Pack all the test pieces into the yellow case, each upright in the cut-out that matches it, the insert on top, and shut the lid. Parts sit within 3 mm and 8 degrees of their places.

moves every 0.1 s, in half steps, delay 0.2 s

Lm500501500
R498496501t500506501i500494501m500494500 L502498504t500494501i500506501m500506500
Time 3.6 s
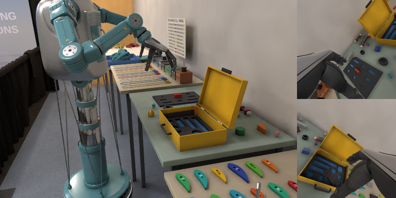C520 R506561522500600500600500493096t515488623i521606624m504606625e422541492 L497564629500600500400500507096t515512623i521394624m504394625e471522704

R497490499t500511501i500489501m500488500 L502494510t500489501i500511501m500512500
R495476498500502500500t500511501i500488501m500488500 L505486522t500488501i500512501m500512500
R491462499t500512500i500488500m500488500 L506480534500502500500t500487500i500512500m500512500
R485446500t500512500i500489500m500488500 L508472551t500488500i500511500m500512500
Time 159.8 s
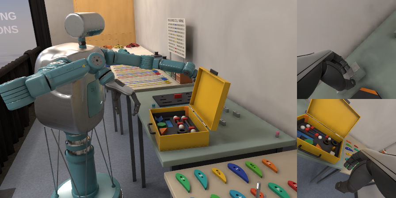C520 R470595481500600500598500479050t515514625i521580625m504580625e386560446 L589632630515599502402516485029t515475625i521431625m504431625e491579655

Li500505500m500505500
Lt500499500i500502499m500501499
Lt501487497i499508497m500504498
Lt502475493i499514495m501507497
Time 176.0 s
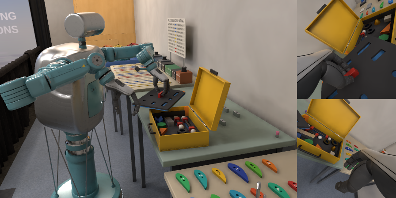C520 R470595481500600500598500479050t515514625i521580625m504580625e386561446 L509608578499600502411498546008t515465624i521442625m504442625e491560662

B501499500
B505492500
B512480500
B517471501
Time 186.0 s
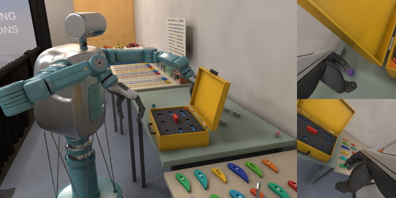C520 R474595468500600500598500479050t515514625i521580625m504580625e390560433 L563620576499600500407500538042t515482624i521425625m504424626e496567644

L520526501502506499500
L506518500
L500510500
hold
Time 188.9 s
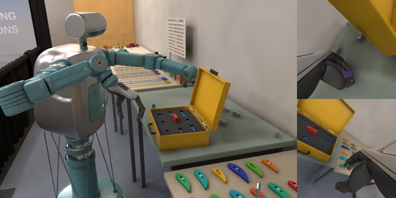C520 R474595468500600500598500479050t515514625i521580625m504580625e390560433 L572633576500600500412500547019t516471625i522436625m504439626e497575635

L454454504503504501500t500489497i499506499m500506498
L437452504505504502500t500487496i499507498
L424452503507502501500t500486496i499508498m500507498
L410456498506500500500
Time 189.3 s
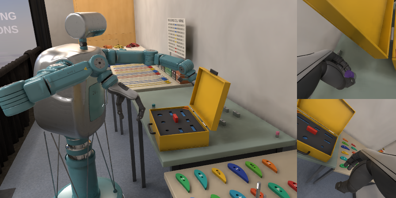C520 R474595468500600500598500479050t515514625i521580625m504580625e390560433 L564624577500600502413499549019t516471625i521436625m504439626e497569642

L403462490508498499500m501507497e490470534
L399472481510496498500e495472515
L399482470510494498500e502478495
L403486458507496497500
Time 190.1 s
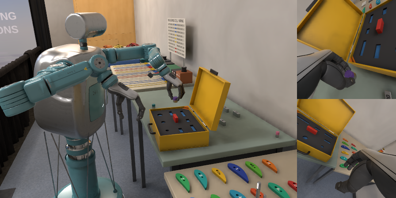C520 R474595468500600500598500479050t515514625i521580625m504580625e390561433 L525612567504599511411498546018t516471625i521436625m504439626e495560648

L433492422501500497500e509486407
L448494420501494497500e505490403
L462498425503490497500
L477504438503490497500
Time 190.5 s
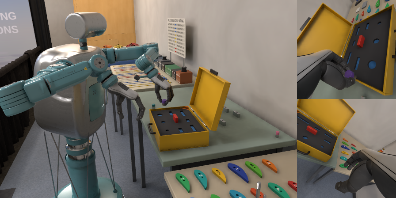C520 R474595468500600500598500479050t515514625i521580625m504580625e390561433 L510611551505599513411499546018t516471625i521436625m504439626e498558632

L485516454503490497500
L493522473501492497500
L497520486
L498512496
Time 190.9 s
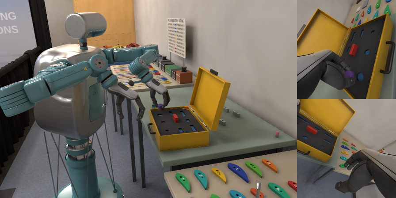C520 R474595468500600500598500479050t515514625i521580625m504580625e390561433 L505613539506599516408500539018t516471625i521436625m504439626e498558614

hold
L500502500500500500500
hold
hold
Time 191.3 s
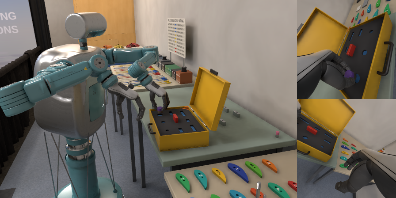C520 R474595468500600500598500479050t515514625i521580625m504580625e390561433 L505615538507599516408500538018t516471625i521436625m504439626e497560611

L499508503503500497500
L497516503505500496500
L496516502
L499510498
L498506496
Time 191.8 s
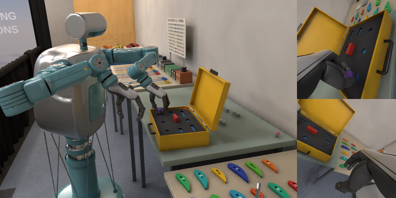C520 R474595468500600500598500479050t515514625i521580625m504580625e390561433 L505617539508598518408501538018t516471625i521436625m504439626e497561611

L497504493
L500502496496500502500
L504502500489500505500
L502502506485502506500
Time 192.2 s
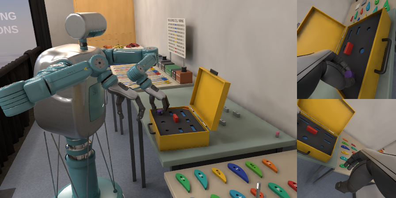C520 R474595468500600500598500479050t515514625i521580625m504580625e390561433 L505618538508598518408501538018t516471625i521436625m504439626e497562610

L499504507483502507500
L500504504483500507500e505506533
L502504506485500506500
L502504506491500504500
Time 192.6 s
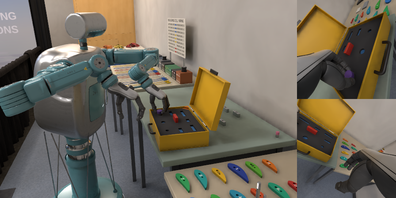C520 R474595468500600500598500479050t515514625i521580625m504580625e390561433 L505619539505599509408501539018t516471625i521437625m504439626e498564615

L503504503
L503502501
hold
hold
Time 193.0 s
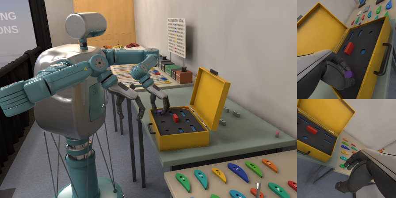C520 R474595468500600500598500479050t515514625i521580625m504580625e390561433 L505620539502600502408501539018t516471625i521437625m504439626e499565620

hold
hold
L501502502
hold
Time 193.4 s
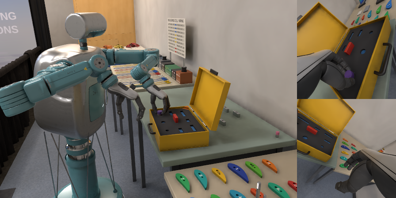C520 R474595468500600500598500479050t515514625i521580625m504580625e390561433 L505620539502600502408501539018t516471625i521437625m504439626e499565620

hold
hold
R504504505t500507500i500495500m500495500 Lt500493498i500503499m500503499
R506508510500498500500 L503502501t499500500i500501500m500501500
R513516521500494500500t500506500i500495500m500495500 Lt500501500i500499500m500499500
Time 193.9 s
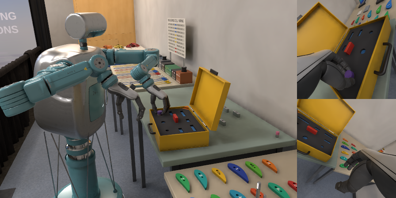C520 R474595468500600500598500479050t515515625i521579625m504580625e390561433 L505620539502600502408501539019t516471625i521437625m504439626e498565620

R518518534500490500500t500504500i500495500m500495500 Lt500501500i500498500m500498500
R523510551500488500500t500500499i500498500m500498500 L500500500t500501500i500497500m500497500
R526498567499484503500t500506499i500497500m500498500 L500498500t500502500i500497500m500497500
R527488582498482501500t500501500m500498500 L500492500t500504500i500496500m500493500
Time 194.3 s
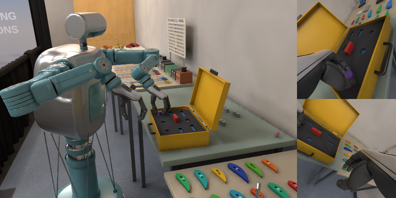C520 R477597473500600500599500483037t515521625i521573625m504573625e395561433 L506620539502600502408501539022t516474625i521435625m504438626e499565620

R527486593498480501500t500505499i500497499m500498499 L501486502t499503499i500498500
R528488599497478499500t501512497i500492498m500495498e605488524 L501476513500498500500t499500499
R531494602499480498500t500499500i500500501m500499500e607486534 L504468526m500499499
R534498603499482498500i500502501m500501501e605488539 L507470549500496500500t500499500
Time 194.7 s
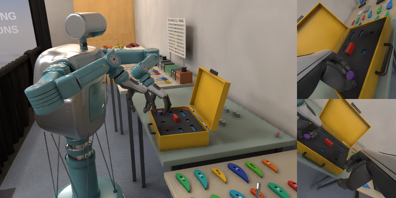C520 R483596492499600499600501498029t515526624i521569625m504570625e413561434 L506618540502600502408501538031t516477624i521431625m504431626e499564620

R533504601500482500500 L508476568500494500500
R535510600500482500500 L508480588500492500500
R535516600500484500500 L508482598501492502500
R536520598499486498500 L506480604501492502500e479486597
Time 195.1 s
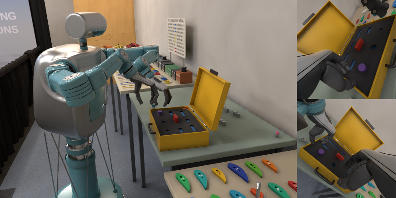C520 R489595511500600498599500510030t515525624i521570625m504570625e436558442 L507613549502600502407501536030t515476624i521431625m504431625e499561629

R535526596499488498500 L504478604501492502500e471482603
R531534596502488499500 L501478603501492502500e463488604
R529538596502488499500 L501476603501492502500e454492603
R527542593502486499500 L500476604e442490602
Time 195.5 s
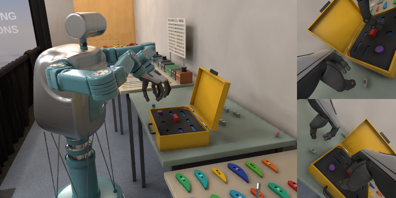C520 R498601534500600497598501521031t515524624i521570625m504570625e454560457 L508608573501600502404501530030t515476624i521431625m504431625e494559651

R527546591502486499500 L500474604500496500500
R523550588504488498500 L500474604
R521556582504490498500 L500476604
R520558570502492499500e522530558 L501476603500502500500
